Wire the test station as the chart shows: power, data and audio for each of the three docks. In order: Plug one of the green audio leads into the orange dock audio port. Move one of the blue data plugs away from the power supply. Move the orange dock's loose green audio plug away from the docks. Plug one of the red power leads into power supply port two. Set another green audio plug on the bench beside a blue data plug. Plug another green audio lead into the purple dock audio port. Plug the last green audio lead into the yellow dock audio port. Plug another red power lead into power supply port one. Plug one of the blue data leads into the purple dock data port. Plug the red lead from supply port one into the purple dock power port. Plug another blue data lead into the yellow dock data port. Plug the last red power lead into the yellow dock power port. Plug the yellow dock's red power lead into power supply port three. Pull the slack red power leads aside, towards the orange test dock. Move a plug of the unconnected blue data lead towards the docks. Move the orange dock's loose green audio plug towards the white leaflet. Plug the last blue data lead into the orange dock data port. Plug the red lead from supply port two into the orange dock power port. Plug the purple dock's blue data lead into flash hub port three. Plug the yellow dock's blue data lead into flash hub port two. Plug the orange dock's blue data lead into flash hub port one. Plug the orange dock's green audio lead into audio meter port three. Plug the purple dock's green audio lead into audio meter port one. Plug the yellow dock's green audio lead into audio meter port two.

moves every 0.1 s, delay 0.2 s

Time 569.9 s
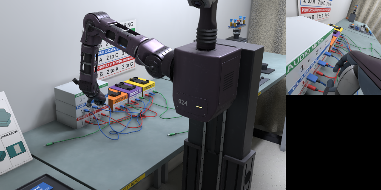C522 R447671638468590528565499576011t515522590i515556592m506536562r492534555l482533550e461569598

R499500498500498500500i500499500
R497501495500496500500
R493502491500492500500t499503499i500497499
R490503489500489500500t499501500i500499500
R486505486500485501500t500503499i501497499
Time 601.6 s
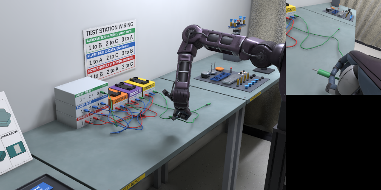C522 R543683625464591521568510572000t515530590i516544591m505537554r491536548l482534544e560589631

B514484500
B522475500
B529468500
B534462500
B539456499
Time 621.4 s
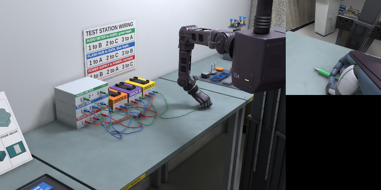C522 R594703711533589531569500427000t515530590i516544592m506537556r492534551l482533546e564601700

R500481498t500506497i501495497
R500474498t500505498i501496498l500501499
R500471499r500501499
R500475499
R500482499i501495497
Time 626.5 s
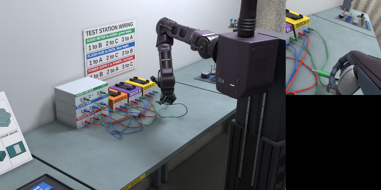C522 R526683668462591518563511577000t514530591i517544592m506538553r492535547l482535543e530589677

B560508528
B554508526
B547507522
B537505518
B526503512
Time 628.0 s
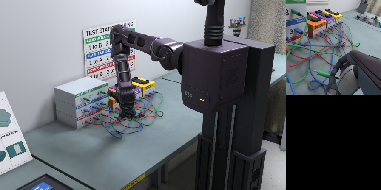C522 R480683625460591513551511586000t514530591i517544591m506538553r492535547l482535543e483589635

R495471506500506500500e501459492
R488466512500508500500
R481465519501510500500
R473472525500510500500
R470482528500508499500
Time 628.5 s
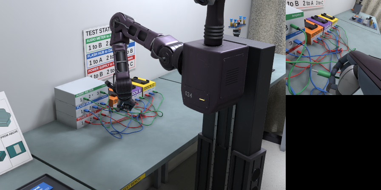C522 R478672628461591516557511581000t514530591i517544591m506538553r492535547l482535543e484573632

R469493528500506499500
R470501525500505500500t501506497i500494497r500501500
R476506520t502508496
R484508514i502493496
R491506508501500500500t502510495i502492495
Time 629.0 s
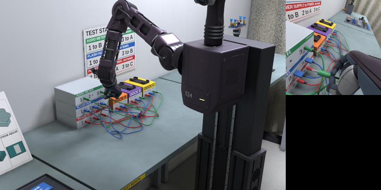C522 R463664642464591521568510572000t514530591i516544591m506538553r492535547l482535543e486563629

R494504504t501507497i501494497m500500499
R497502501t501505498i500496498
hold
Rt502506497m500500501
R501499499i501495497
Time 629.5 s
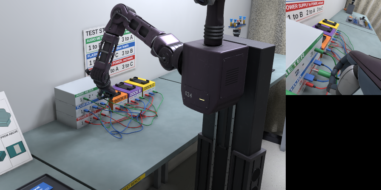C522 R458667647464591522569510572000t513530591i516543592m506537553r492536547l482535543e485567630

hold
R500500501
R498501503499500500500
R497502506499500499500
R495503509499501499500
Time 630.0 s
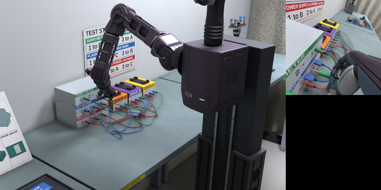C522 R458667647464591522569510572000t514530591i517543592m506538553r492536547l482535543e485567630

R495503509499501499500
R494501507
R495500505499500500500
R495500503
R496500502
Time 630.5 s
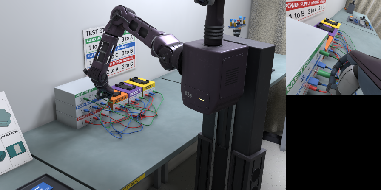C522 R455669652466592520570511571000t514530591i517543592m506538553r492536547l482535543e484568630

R497499501
R498499500
R498499500t502507497
Rt502508496i501493496
Rt502509495m500500499
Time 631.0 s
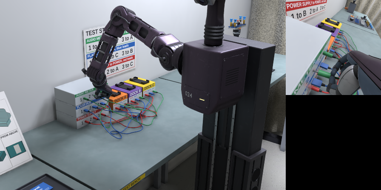C522 R453669653466592519570511571000t514530591i517544592m506538553r492536547l482535543e484569631

Rt502510495i501491495
Rt502512493i501489493
R498498499t503516490i502486490
R497498498t504517490i503485490
R496497498
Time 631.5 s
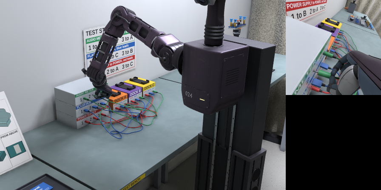C522 R453669653466592519570511571000t513531591i516543591m506538553r492536547l482535543e484569631

R495496498i503485489
R494496499
R493497501
R493498502t504517489
R492498503
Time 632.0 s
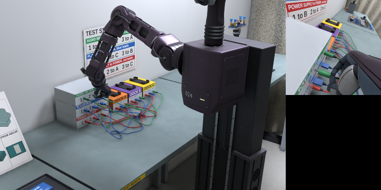C522 R452668652466592519570511571000t513532591i516544592m506537553r492536547l482535543e484569630

R491499504
R490499504
R490499503
R492499502
hold
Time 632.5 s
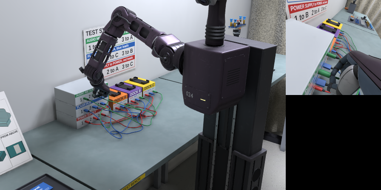C522 R450668653466592519570511571000t513532591i516544592m506537553r492536547l482535543e484570631

hold
R494499501t504515490i504485489
R495499501t503513492i503486491
R498499499t503512493i503487492
R501499498t503511493i503488492
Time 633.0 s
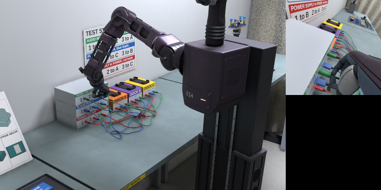C522 R450668653466592519570511571000t513532591i516544592m506537553r492536547l482535543e484570631

R502499497t503511494i502489493
R503499496t503510494
Rt502507496i501492496r499500499
Rt502506496i501493496
Rt501507496i500492495
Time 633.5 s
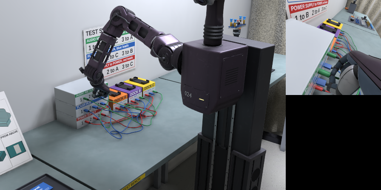C522 R451668653465592519570511571000t514532591i517544592m506537553r492536547l482535543e484569630

Rt500508496i498491494
Rt501509495i500490493
Rt501508495i501492494m500500501r500500501
R502499498t501502498i501499497m500499504r500499503l501499502
Rt500496499i499506499m500499508r501498507l501499504
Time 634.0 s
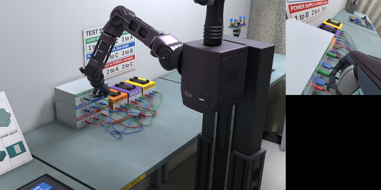C522 R451668653465592519569511571000t514531591i516544593m506537553r491536547l482535543e484569630

Rt500494500i499509500m500499505r500499505l501498506
Rt500494500i499509500
Rt500497500i499505500m500500502r500500502
Rt500499500i500501500m500500503
Rr500500502l500500501
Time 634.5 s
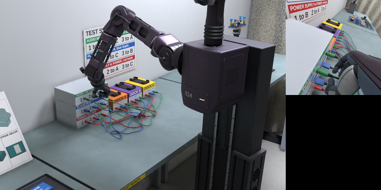C522 R451668652465592519569511571006t515526590i515553591m506536559r491534553l483533549e484569630

hold
Rr500500501
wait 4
R502496498
R504491497
R508484493
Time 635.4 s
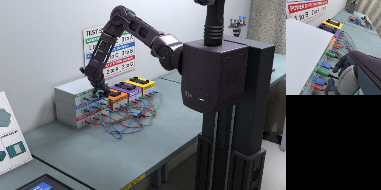C522 R451668652465592519569511571007t514525590i515553592m506536562r492534555l482533550e484569630

R514479488t500499500i500501500
R521474482
R526470477t500497500i500503500
R530468474i499503500
R533468473500500499500t500495500i499505500e522468491
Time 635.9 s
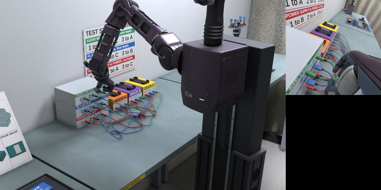C522 R458658647465592520569511571008t514525590i515554592m506536562r492534555l482533550e488559628

R534468472
R534468472t499494500i499505500
R534467471e533475497
R528473476e531483501
R515485487e518492502
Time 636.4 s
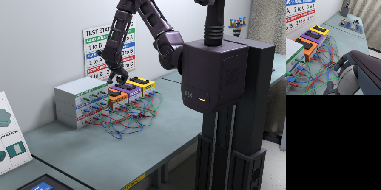C522 R474641634465592520569511571018t514518590i514561592m506536562r492534555l482533550e499542622

R504495496
hold
hold
hold
hold
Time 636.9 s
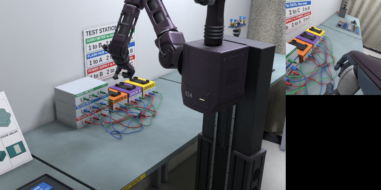C522 R480636629466592520570511571020t513516590i514562592m506536562r492534555l482533550e507538622

hold
hold
hold
R500500498
hold
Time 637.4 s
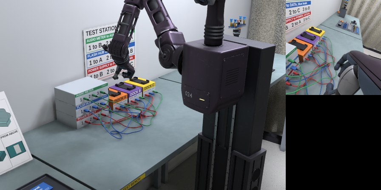C522 R480636629466592520569511571020t513516590i514562592m506536562r492534555l482533550e507538622

hold
hold
hold
hold
hold
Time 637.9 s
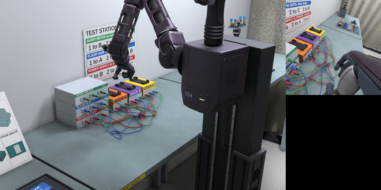C522 R480636629466592520570511571020t513516590i514562592m506536562r492534555l482533550e507538622

done
